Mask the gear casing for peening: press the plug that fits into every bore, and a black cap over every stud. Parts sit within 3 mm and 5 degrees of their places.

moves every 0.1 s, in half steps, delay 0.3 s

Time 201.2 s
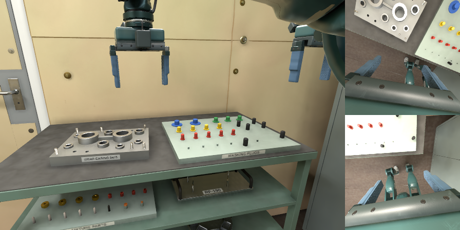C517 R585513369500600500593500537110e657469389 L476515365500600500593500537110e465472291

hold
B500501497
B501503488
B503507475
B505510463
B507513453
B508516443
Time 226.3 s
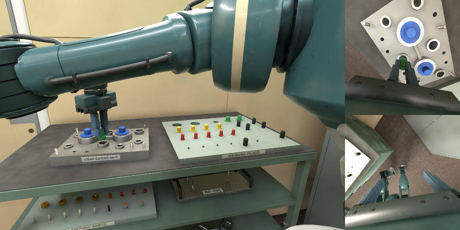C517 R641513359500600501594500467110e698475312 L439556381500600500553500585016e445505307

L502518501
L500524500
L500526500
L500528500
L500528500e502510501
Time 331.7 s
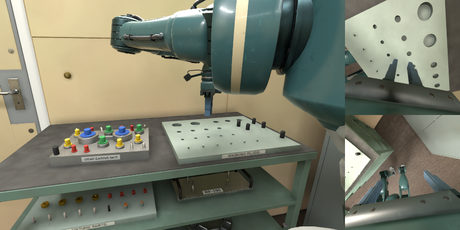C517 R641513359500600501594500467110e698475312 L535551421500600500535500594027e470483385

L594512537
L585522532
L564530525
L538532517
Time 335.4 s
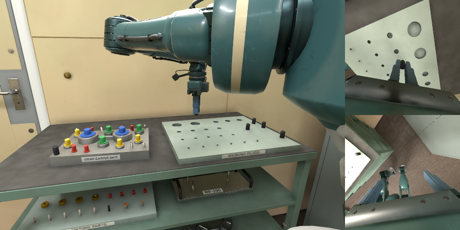C517 R641513359500600501594500467110e698475312 L513551426501600500535500594013e459485374

L390500488
L392500487
L391500486
L391500486
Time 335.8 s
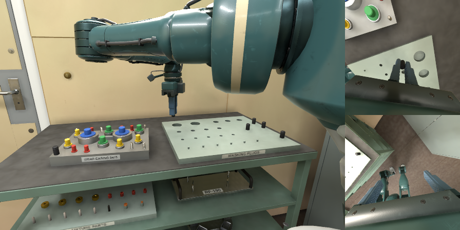C517 R641513359500600501594500467110e698475312 L489551422501600500535500594013e449490359

L391500486
L392500487
L391500486
L392500484e494512469
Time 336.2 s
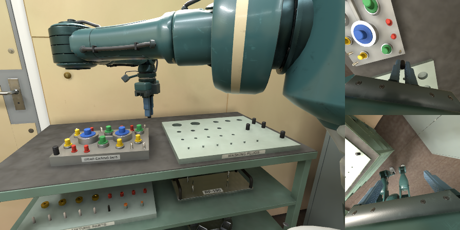C517 R641513359500600501594500467110e698475312 L465551419500600500535500594013e444493347

L392500484e496512475
L392500487e498508483
L392500487
L391500486
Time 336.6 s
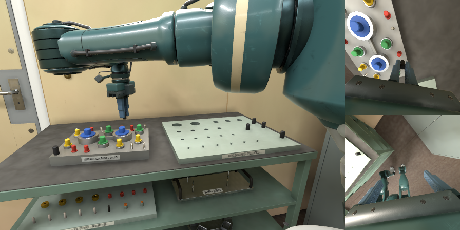C517 R641513359500600501594500467110e698474312 L442551415501600500535500594013e443495340

L392502487
L399504488
L408508491
L435516493501500503500
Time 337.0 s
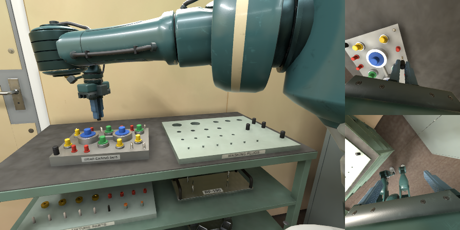C517 R641513359500600501594500467110e698474312 L418551411501600499535500594013e443495341

L461520496
L482514499
L495506501
hold
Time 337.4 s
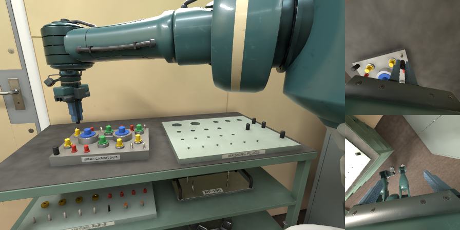C517 R641513359500600501594500467110e698474312 L404554409500600500535500594013e444493347

hold
L502508501
L500518500
L500526500
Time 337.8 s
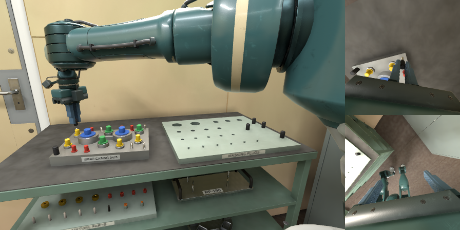C517 R641513359500600501594500467110e698474312 L403555409500600500535500594013e444493347

L502530501500500500493
L502528501500500500493
L499522502500500500493
L500514500
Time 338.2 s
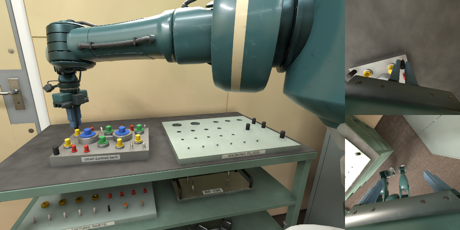C517 R641513358500600501594500467110e698474312 L403560409500600500535501594013e444493348

L502510501
L500514500
L500516500
L502506501
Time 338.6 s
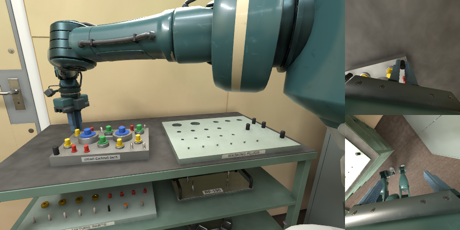C517 R641513358500600501594500467110e698474312 L403563409499600500535500594013e445492349

L502496501
L502494501
hold
hold
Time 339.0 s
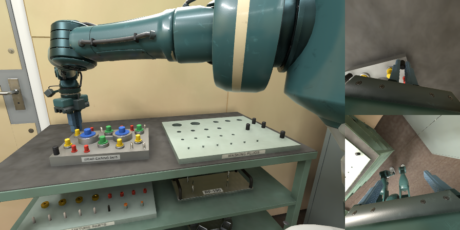C517 R641513359500600500594500467110e698475312 L403563409499600500535501594013e445493349

hold
L502494501500500500514
hold
hold
hold
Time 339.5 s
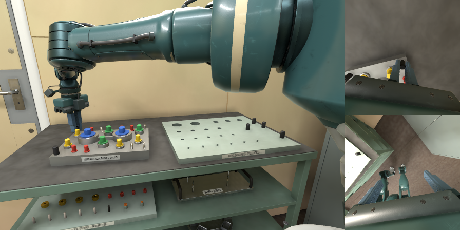C517 R640513359500600501594500467110e698474312 L403563409499600500535501594014e445493348

L498498499
L500480500
L507464499e496508486
L540460502e491514467
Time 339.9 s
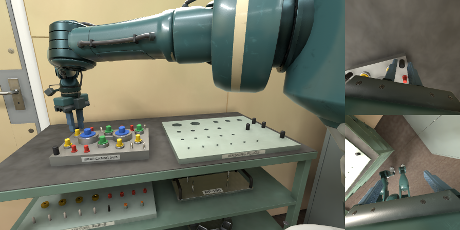C517 R641513359500600501594500467110e698474312 L403562409499600500535501594027e445492348

L575466506
L598478505500500500500
L607492506
L612500506
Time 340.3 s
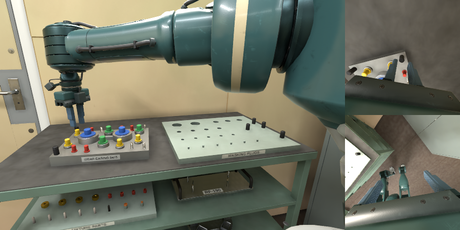C517 R641513359500600500594500467110e698475312 L409555410500600500535500594027e443495342

L613502507e499506493
L613502507e501506503
L613502507e502500513
L614504505e504498518
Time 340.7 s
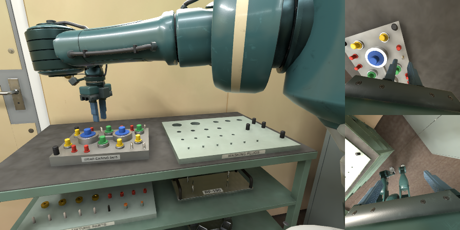C517 R641513359500600501594500467110e698474312 L432553412499600500535500594027e442496337

L614502505
L613500507
L612502506
L612502509
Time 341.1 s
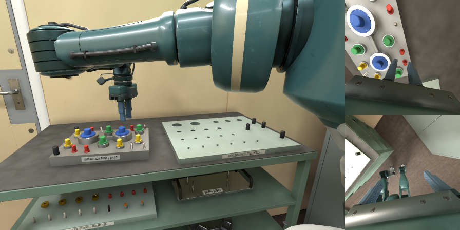C517 R641513359500600501594500467110e698474312 L456553414499600500535500594027e443495341

L613500507
L612500506
L612500506
L611500508
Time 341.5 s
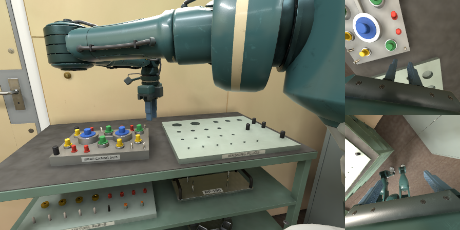C517 R641513359500600501594500467110e698474312 L480553416499600500535500594027e446491352

L611500508
L612500506e555478577
L612500506
L610498509
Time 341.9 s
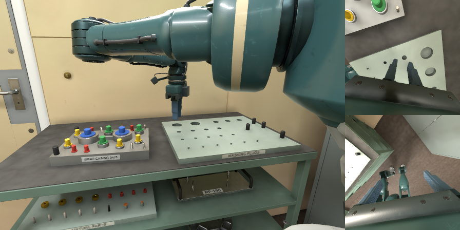C517 R641513359500600501594500467110e698474312 L505553418499600500535500594027e453488367

L611500508
L611500508
L611500508e585486560
L612500506e591486554
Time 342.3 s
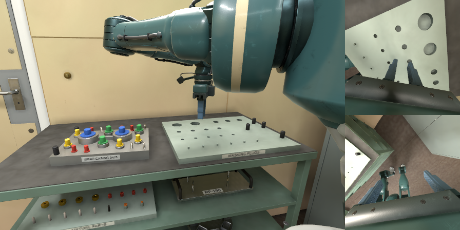C517 R641513359500600501594500467110e698474312 L529553420499600500535500594027e468484384

L611502508
L604508507
L593516507
L566524505
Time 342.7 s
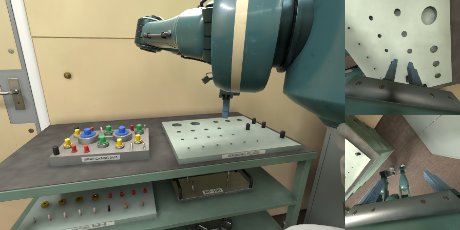C517 R641513359500600501594500467110e698474312 L553553421499600500535500594027e488481396

L535526504
L513516501
hold
L500500500
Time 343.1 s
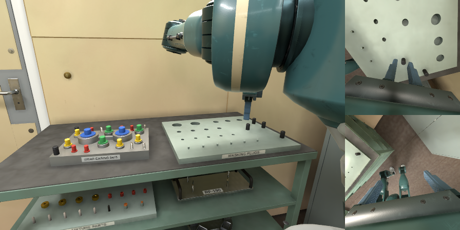C517 R641513359500600501594500467110e698474312 L570557423499600500535500594027e502484401

hold
L500504500
L500516500
L499528502
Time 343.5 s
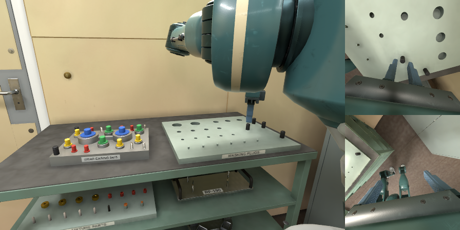C517 R641513359500600501594500467110e698474312 L571559423500600501535500594027e502484401

L499532502
L500526500500500500483
L500516500
L500508500
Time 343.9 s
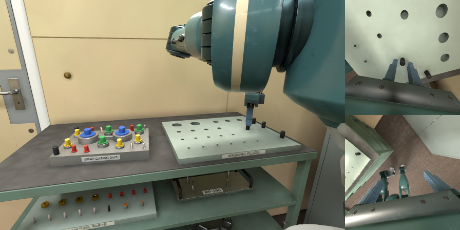C517 R641513359500600501594500467110e698474312 L571564423500600500535500594027e503487401

hold
hold
L500484500
L494464499
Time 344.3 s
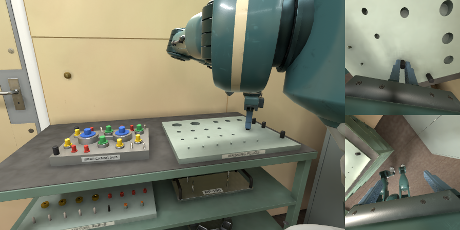C517 R641513359500600501594500467110e698474312 L571566423500600500535500594013e503488402

L473446499
L445444496e447466484
L420454496
L404468494
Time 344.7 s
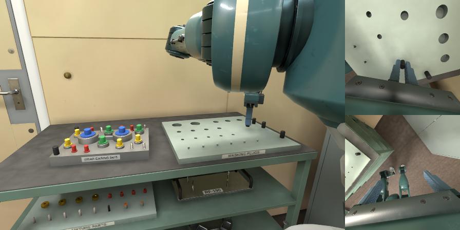C517 R641513359500600501594500467110e698474312 L569559423500600500535500594013e500485401

L397482494
L395492495
L394498493
L394500493
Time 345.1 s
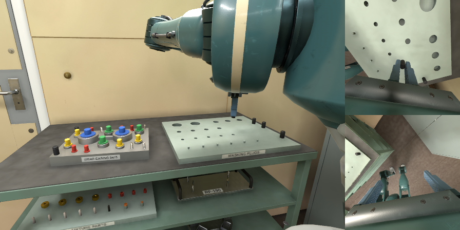C517 R641513359500600501594500467110e698474312 L549551422500600501535499594013e481481393

L393500494
L393500494
L396500493
L396500493
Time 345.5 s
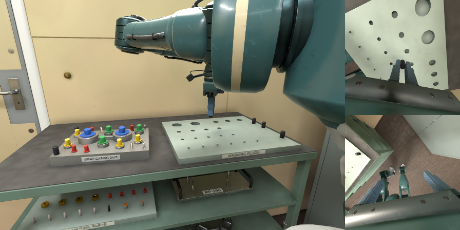C517 R641513359500600501594500467110e698474312 L526551420500600500535500594013e463484380

L396500493
L393500494
L393500494
L393502494
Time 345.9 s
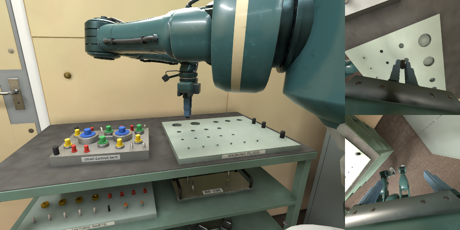C517 R641513359500600501594500467110e698474312 L503551418500600500535500594013e451488364

L396500493
L396500493e484520447
L395500495e489524455
L393500494e490518460
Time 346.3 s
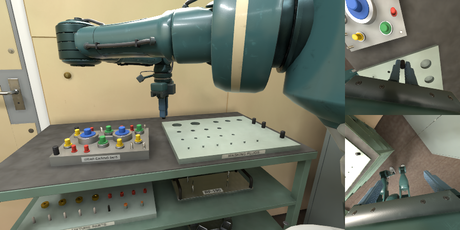C517 R641513359500600501594500467110e698474312 L480551416500600500535500594013e445492350

L395500495
L394502493
L396500493
L395500495
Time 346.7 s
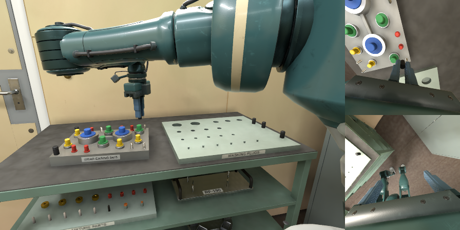C517 R641513359500600501594500467110e698474312 L457551414500600500535500594013e443495341

L402504495e499502497
L412508496e501504503
L437516497e501506505
L464520498e501500507
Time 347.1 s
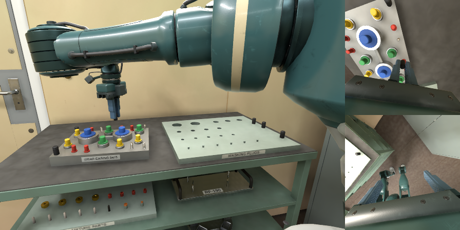C517 R641513358500600501594500467110e698475312 L435552413500600500535500594013e442496338

L484514500
hold
hold
hold
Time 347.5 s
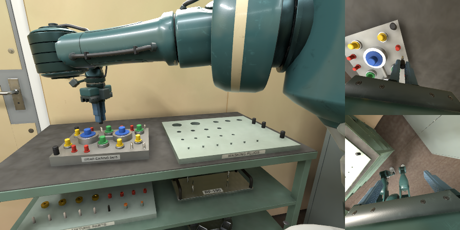C517 R641513359500600501594500467110e698474312 L425555412500600500535500594013e443496339

L502508501
L503518499
L503526499
L500530500500500500493
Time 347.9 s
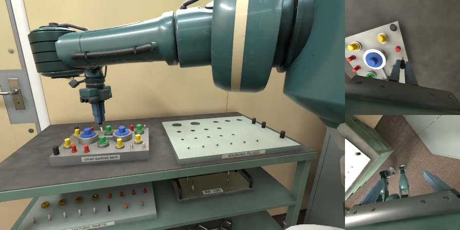C517 R641513359500600501594500467110e698474312 L425556412500600500535500594013e443496339

L500528500500500500493
L500524500500500500493
L500514500
L500508500
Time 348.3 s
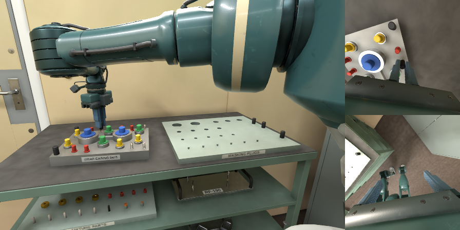C517 R641513359500600501594500467110e698474312 L426561412500600499535501594013e443496340

L500514500
L500516500
L500506500
L500496500
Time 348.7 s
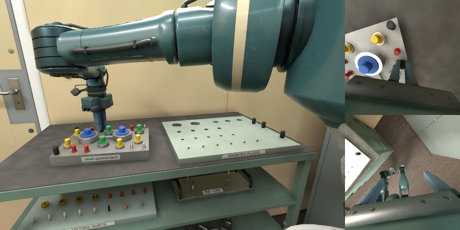C517 R641513358500600501594500467110e698474312 L426563412499600500535500594013e443495340

L500494500
hold
hold
L502494501500500500514
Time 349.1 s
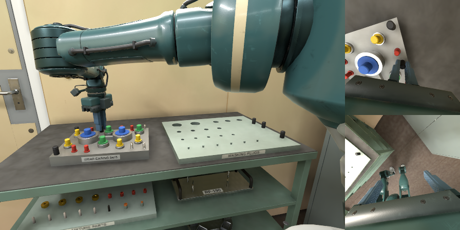C517 R641513359500600500594500467110e698475312 L426563412500600500535500594014e443495340

hold
hold
hold
L498498499
L500482500
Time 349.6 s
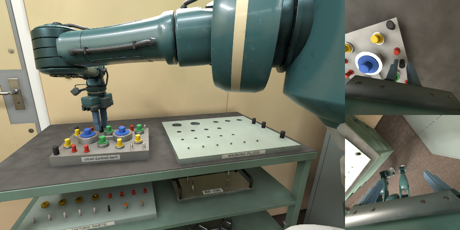C517 R641513359500600501594500467110e698474312 L426562412500600500535500594028e443495340

L506464501
L535460506
L567466511e500504500
L592480516e501504505
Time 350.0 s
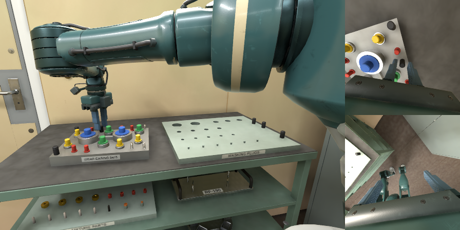C517 R641513359500600501594500467110e698474312 L426559412500600500535500594028e443495339

L603494517e503498515
L607500517e505494524
L607500517
L606500519
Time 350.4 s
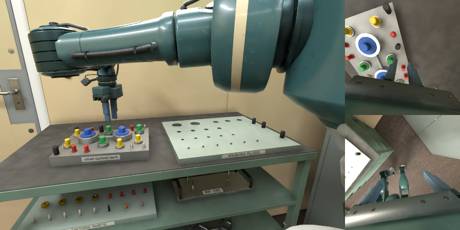C517 R641513358500600500594500467110e698475312 L441553415499600500535500594028e443495341

L606502516
L607500517
L607500517
L607500517
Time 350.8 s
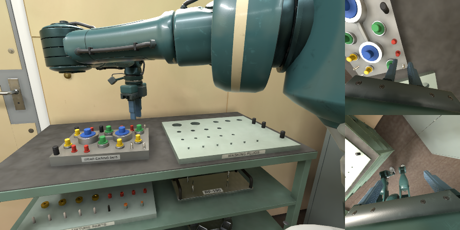C517 R641513359500600501594500467110e698474312 L464554419499600500535500594028e445493349

L607500517
L605500518
L605498518e545476567
L607500517
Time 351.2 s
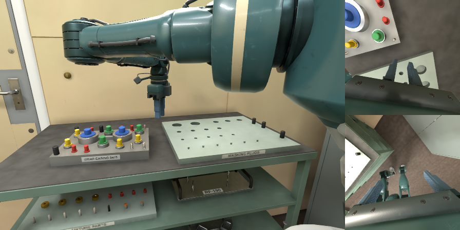C517 R641513359500600501594500467110e698474312 L487554423499600500535501594028e450489362

L606498519
L607500517
L606500519
L605500518
